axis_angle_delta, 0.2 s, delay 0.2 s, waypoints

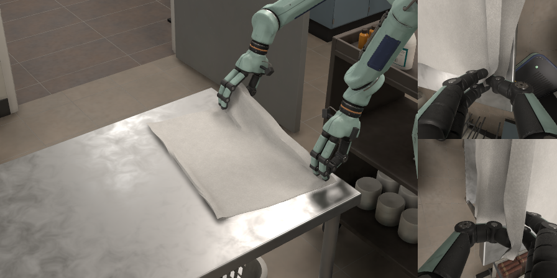R 706 -423 13, 27 27 -92, 66 65 38, 12, tips 0 30 120, 15 71 178, -15 58 178. L 425 -71 34, 28 27 -92, -65 -65 -39, 0, tips 0 7 177, 15 -8 179, -15 -4 178. Camera 483 1478 1191, 14 -81 -57, -99 -17 0

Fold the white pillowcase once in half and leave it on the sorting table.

right position: 0.2 -0.2 0.0; rotation: -0.41 0.91 0.07 0.7; gripper: 1.1; thumb: 0.0 0.1 0.2; index: 0.0 0.0 0.0
left position: 0.0 0.1 0.0; thumb: 0.0 -2.5 -1.4; index: 0.0 2.1 -1.0; middle: 0.0 1.8 -0.9
